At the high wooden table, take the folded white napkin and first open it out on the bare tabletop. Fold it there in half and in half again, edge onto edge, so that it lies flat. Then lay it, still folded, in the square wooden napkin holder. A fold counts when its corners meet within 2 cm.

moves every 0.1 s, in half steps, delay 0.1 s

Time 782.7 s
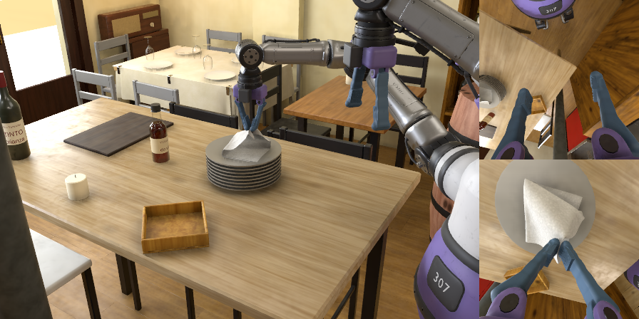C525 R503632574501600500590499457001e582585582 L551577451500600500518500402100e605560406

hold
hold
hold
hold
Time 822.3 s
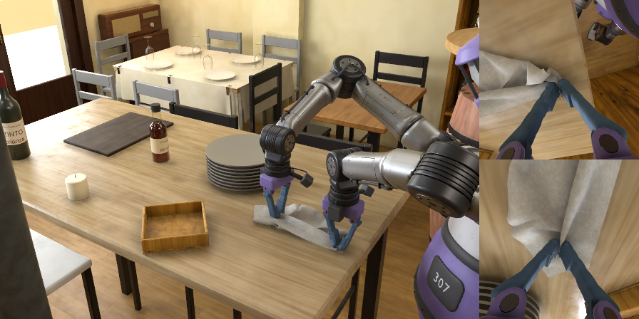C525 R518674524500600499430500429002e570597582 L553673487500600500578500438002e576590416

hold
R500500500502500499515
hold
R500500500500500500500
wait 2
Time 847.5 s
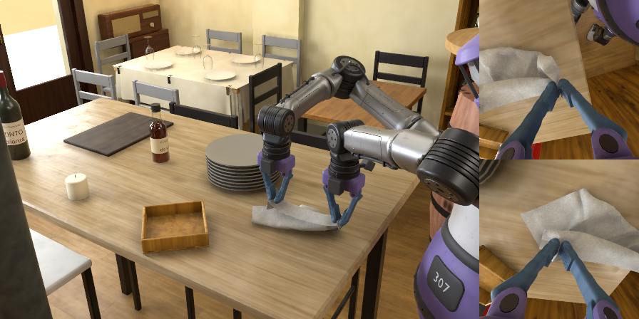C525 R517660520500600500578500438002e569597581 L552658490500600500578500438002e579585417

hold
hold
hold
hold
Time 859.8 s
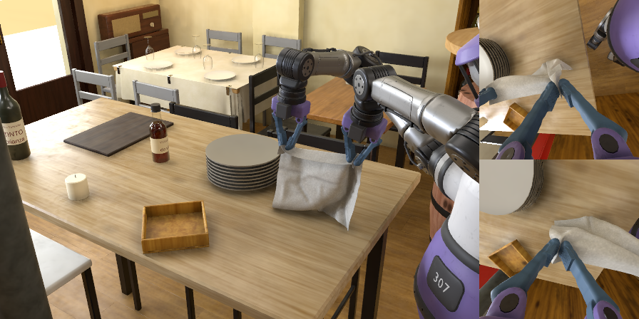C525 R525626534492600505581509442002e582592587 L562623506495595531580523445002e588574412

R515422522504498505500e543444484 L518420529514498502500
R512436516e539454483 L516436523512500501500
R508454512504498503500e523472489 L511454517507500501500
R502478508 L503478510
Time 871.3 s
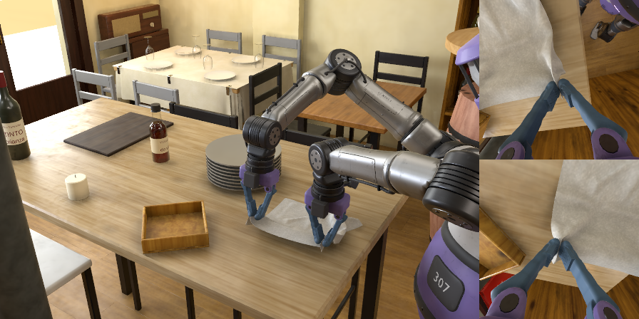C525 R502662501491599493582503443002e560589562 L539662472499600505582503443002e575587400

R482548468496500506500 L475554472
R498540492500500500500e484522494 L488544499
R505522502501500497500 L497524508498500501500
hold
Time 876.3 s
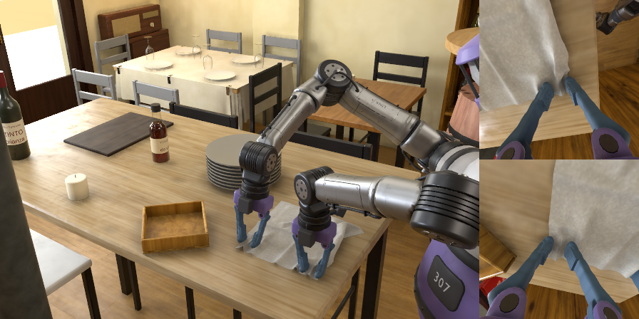C525 R498673494488599490582505443021e554594557 L533674466500600500582500443022e571594400

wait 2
R500498500 L500498500
R501478502 L500478500
R503458505500506500500 L503456505500506500500
R511452517499522498500e517484516 L512448516500520500500e512478507
R517460525500542496500e516494523 L519456524500540500500e510484511
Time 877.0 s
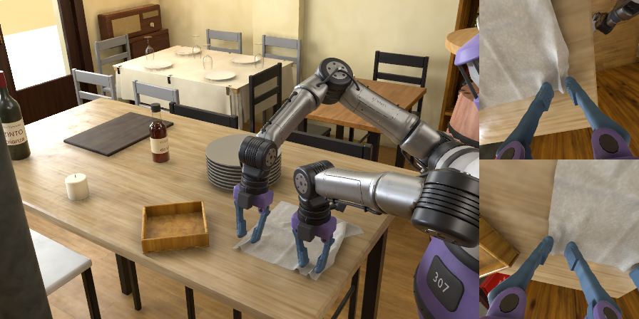C525 R499669494488599491581505442022e556592558 L533669466500600500581500442022e572592400

R517482530499562494500e515492517 L521476530500562500500
R515496531498576492500e512492512 L523494533500576500500
R518502532499580489500e509502518 L526500536500580500500
R519502535499580489500e511500517 L527500538500580500500
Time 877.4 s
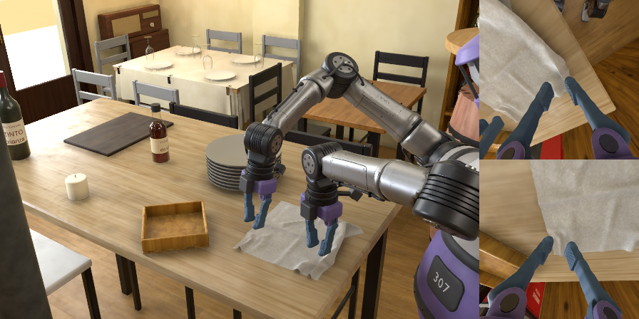C525 R502664500489599495548501412022e559590562 L538663472500600500549500413022e573591402

R522502536500580491500e516490514 L528502540500580500500
R522500536500580491500e515494517 L528502540500580500500
R522500536499580489500e512506525 L528500540500582500500
R520502532498574492500e512506525 L525500539500576500500
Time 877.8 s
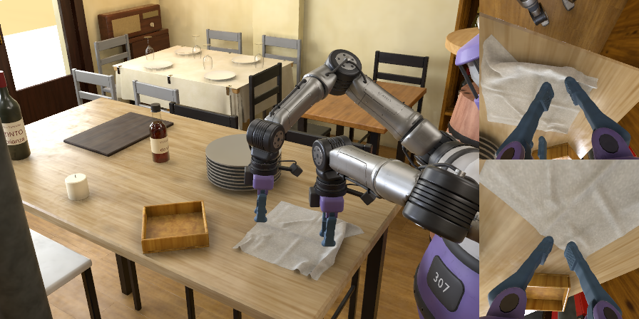C525 R507664508495600500488499401022e562590566 L544663481500600500489500401022e571595406

R515502526499560494500 L519500531500560500500
R511500517500540496500 L513500518500540500500
R505500506501520497500 L508500507500520500500
hold
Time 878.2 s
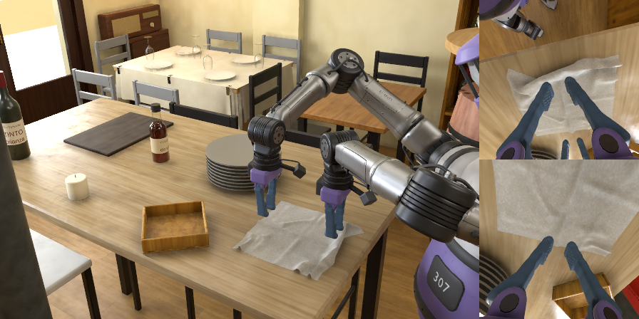C525 R511664514499600500446500416022e565590570 L549663487500600500445500416022e570598411

hold
R521500497501504497478 L493500490500498500478
R546500493501512497500 L485502478
R571498490503520496500 L480502468
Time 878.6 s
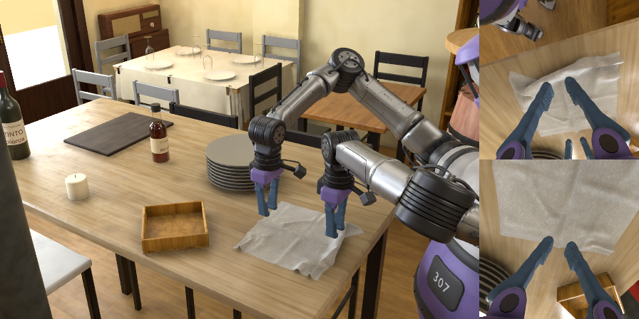C525 R513664514501600500442501419020e565589570 L549663487500600500443500418022e570598410

R589496486505526493500 L475502459
R597496484505528491500 L474502455
R599498483505528491500e521494516 L472504456
R598498486505528493500e514504520 L474502459
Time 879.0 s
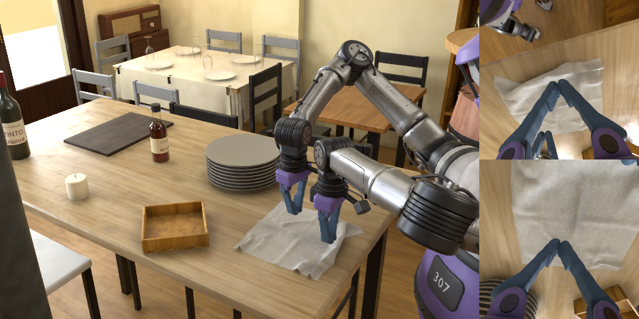C525 R531663511505600503428506431000e571585573 L543663479500600500443500418000e569599403

R596500487505528491500e516494510 L475502461
R593506486506526490500e513486498 L477508462
R591516487508524489500 L481516465
R587526487507522488500e493496490 L482524471
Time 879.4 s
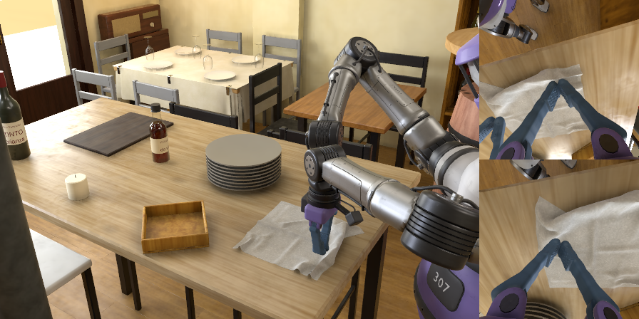C525 R552664508511599505416512448000e575583575 L538664470500600500444500417000e568600396

R577534489506520488500e480510492 L484532477
R548536494504512494500e480512490 L491536486
R519534498501504497500 L497534495
R504526498 L500526500
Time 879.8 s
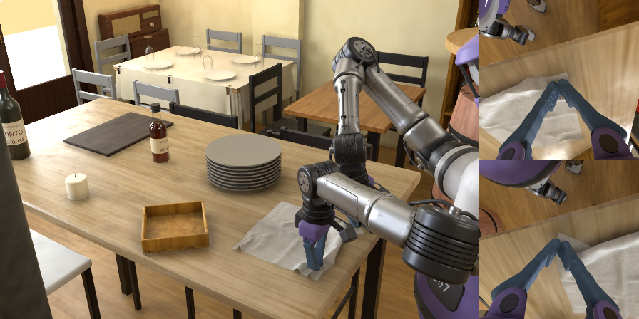C525 R568671505518598508410520461000e572583572 L534671465500600500443500418000e567603393

R500516500 L500516500
R498508501 L500508500
R500506500500498500500 L500506500
R501506502499492498500 L502506499
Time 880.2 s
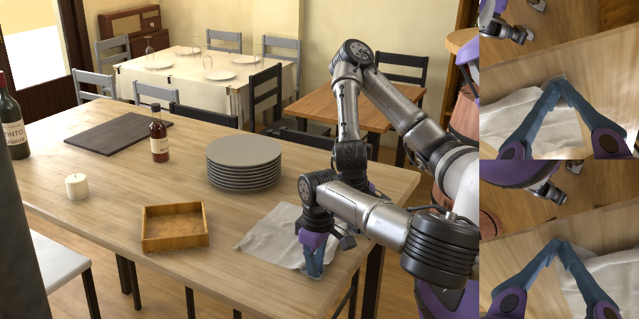C525 R569674505519598508410521461000e570584571 L534675464500600500443500417000e566605392

R504506505499486498500 L505506496
R509506509499476498500 L509506491
R512506510499468498500 L513506489
R514506511498466496500 L513506489
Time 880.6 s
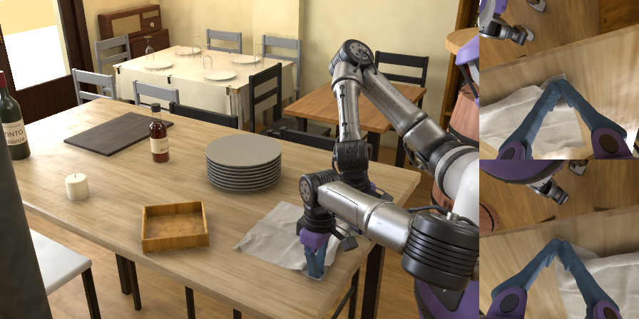C525 R570674506518598509415521451000e570585572 L535675464499600500443500418000e567605391

R514506511498466496500 L512506488e505492487
R514506511496466497500e496514511 L512506488
R512506512496466497500e499514512 L514506489
R512506510499472498500e498510505 L511506490
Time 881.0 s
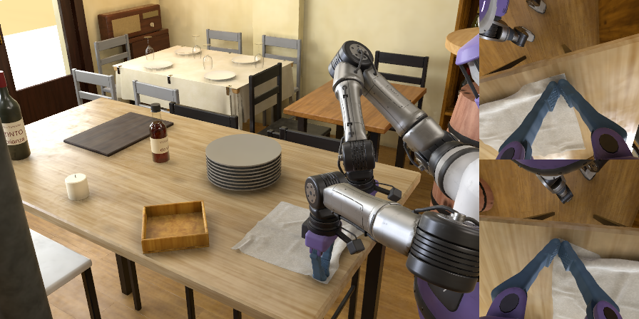C525 R572674508517598512430520431000e570586573 L538675461499600500443500418000e568603389

R508506507499480498500 L507506492
R504506505
R502506504501496497500
hold
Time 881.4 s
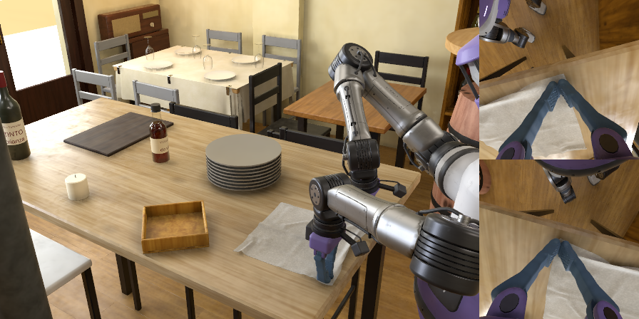C525 R574674509515598513442519421000e571588575 L539675460499600500444500417000e568603387

hold
hold
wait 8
R501506502499496498500 L502506499500506500500
R501506502499490498500 L502506499500512500500
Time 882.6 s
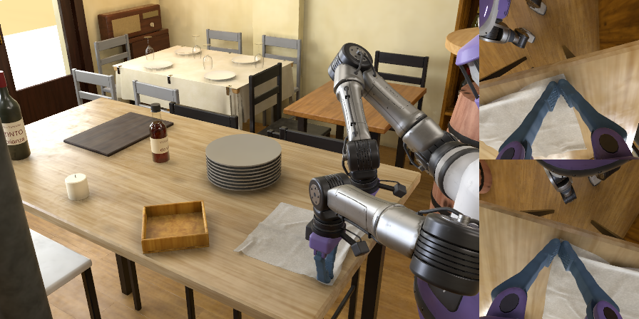C525 R574674509516598513443520420000e571588575 L539675460499600500443500418000e568603387

R501506502499482498500 L500506500499518498500
R501504502498478496500 L500506500499522498500
R501504502498476496500 L500504500500524500500
R500504500498476496500 L499504498500524500500
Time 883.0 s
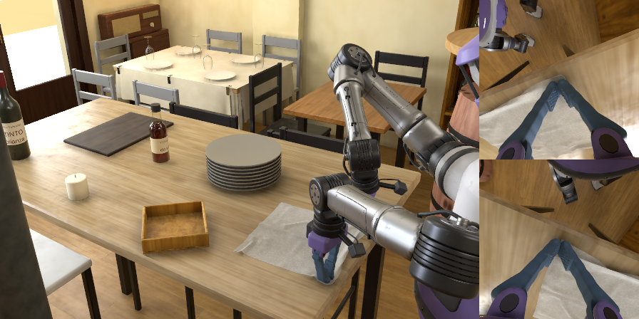C525 R574674509515598514454519413000e570588575 L540675460500600500432500427000e568604387

R502504499498480496500 L499504498499520498500
R500504500498486496500 L500504500500514500500
R500504500499492498500
hold
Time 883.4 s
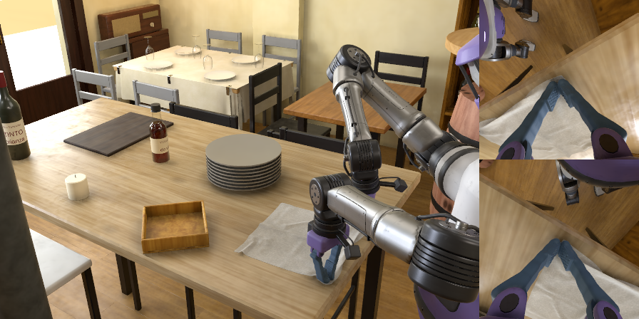C525 R574674509515598515466519408000e570589574 L540675460500600500423500436000e567605386

hold
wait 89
R478470504498504501522 L501466506499492498522
R450438507497510504500e528500531 L503434516499484498500e511464514
R423446511495510507500e519510531 L507444523500484500500e511466519
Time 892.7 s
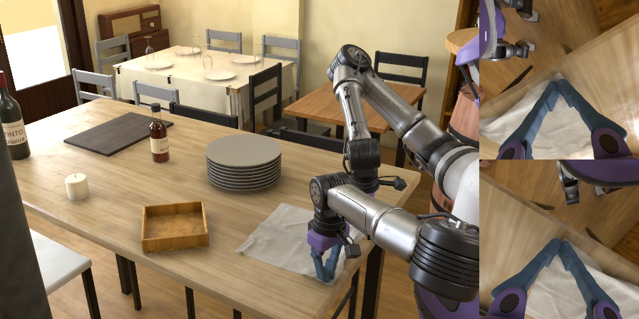C525 R572672509514598514465518408000e571588576 L540672460500600500425500434000e568604387

R401472517493508508500e507522523 L510476526500488500500
R387484519494508510500 L510490529500490500500
R386488517494508510500 L512492534500492500500
R386490513492510511500 L517494540500490500500
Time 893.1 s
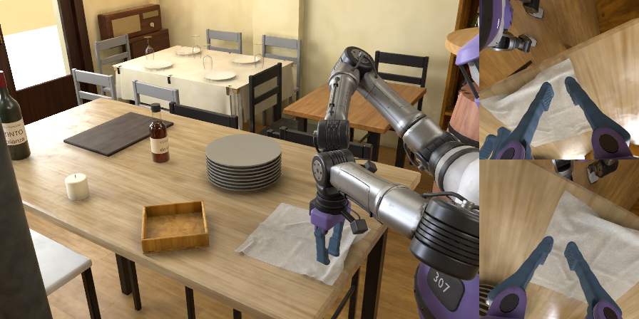C525 R552663512510599508457511410022e574592581 L542664466500600500432500427022e569599391

R388494508492510511500e479510488 L521496548500488500500
R386504495494508510500e465508473 L524500559502484499500
R389512483495508509500e458504458 L529504568502482499500
R411512481496506506500e463504460 L524504559500484500500
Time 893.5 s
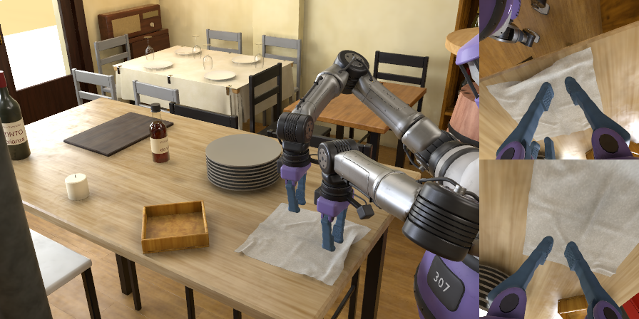C525 R527662514504600502450503413022e569594578 L547663477500600500439500421022e569597401

R439510485498504505500e473504471 L519502544500488500500
R467506492 L511500523
R489502496499500503500
hold
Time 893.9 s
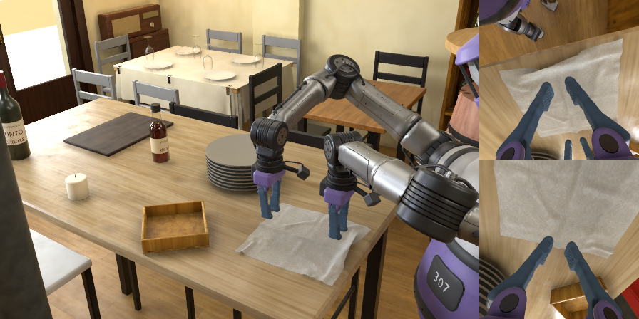C525 R512664511501600500447501415022e562594572 L551663487500600500446500416022e570597410

hold
R500518500 L497520504500498500500
R501536497 L494538505
R498542496500498500500 L492546506500498500500
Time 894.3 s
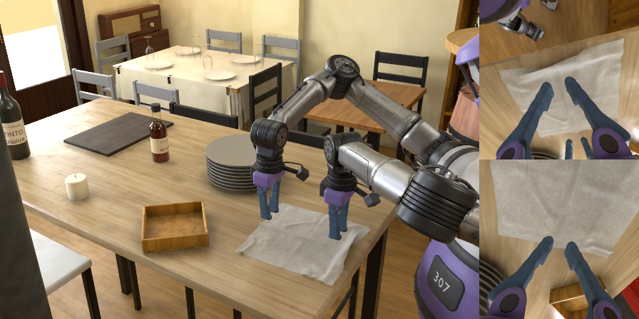C525 R512666511500600500447500415022e562595572 L551665487500600500447500415022e570598410

R498540496 L492542506
R501528497500498500500 L495530503501498502500
R501514497 L498516501
R500508500 L500508500500500500500
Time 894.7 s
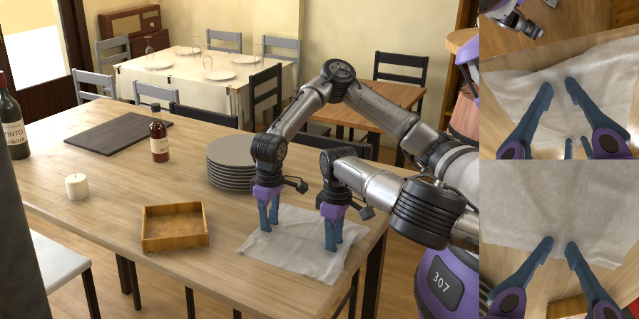C525 R512674510500600500449500414022e560597571 L549674488500600500448500414022e568603412

R500508500 L500508500
hold
hold
R500508500500500500490 L500506500500500500490
R500506500500500500490 L500506500500500500490
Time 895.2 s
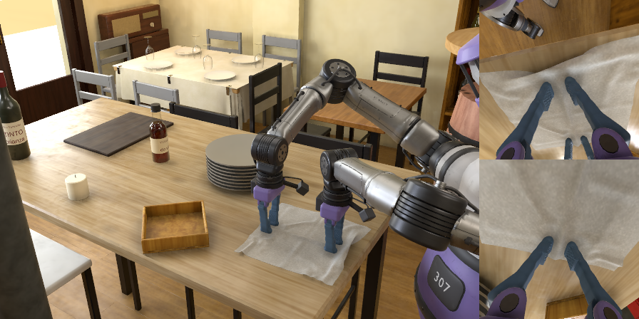C525 R512674510500600500449500414022e560597571 L549674488500600500448500414022e568603412

R501504502499500498490 L500504500500500500490
R498504501499500498492 L499502498499500498494
R498504501500500500494 L500502500499500498494
R500504500500500500495 L500502500500500500500
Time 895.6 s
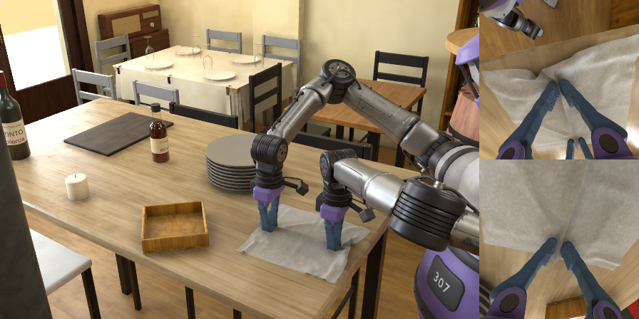C525 R512674510500600500449500414003e560597571 L549674488500600500448500414002e568603412

hold
L500502500
R499504503 L500504500
hold
R500506500
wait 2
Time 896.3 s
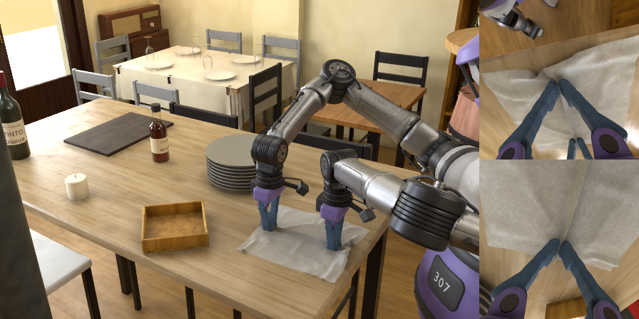C525 R512674510500600500449500414002e560597571 L549674488500600500448500414002e568603412

hold
R500504500
L500506500
hold
L500504500
R500506500
hold
hold
hold
R500504500
hold
hold
R500506500
hold
hold
L500506500
R500504500
L500504500
hold
R500506500
hold
hold
hold
L500506500
R500504500
L500504500
R498506501
hold
hold
hold
R500504500
L500506500
hold
R500506500 L500504500
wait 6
R488500508 L488500508
R478492515 L477492513
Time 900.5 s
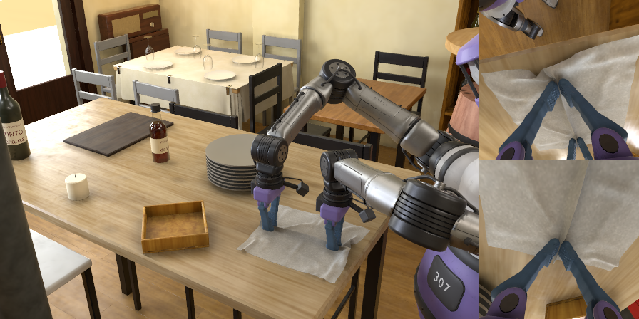C525 R512674510500600500449500414002e560597571 L549674488500600500448500414002e568603412

R474474519500502500500 L471476518
R477456520 L474458519500502500500
R486444518500502500500 L483444515
R495442513500502500500 L491440509501504502500
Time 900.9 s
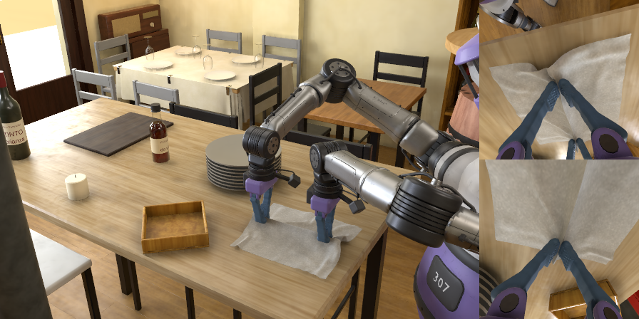C525 R507669514500600500448500415002e561597571 L544669492500600500448500415002e569604417

R499450507500502500500 L495450507
R498464505 L495466504500502500500
R499482503500502500500 L499484503
L500496500
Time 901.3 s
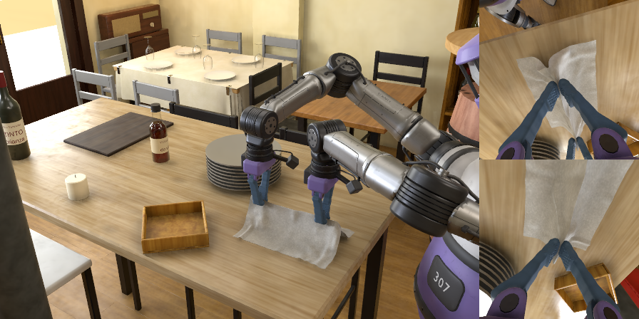C525 R507658516500600500447500415002e564593572 L542658494500600500446500416002e571600419

hold
hold
hold
hold
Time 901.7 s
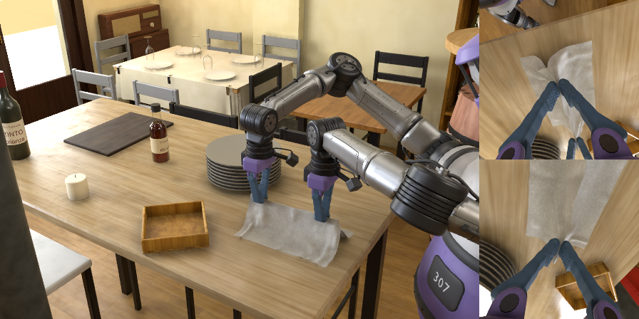C525 R507658516500600499446500416002e564593572 L542658494500600500446500416002e571600419

hold
hold
hold
hold
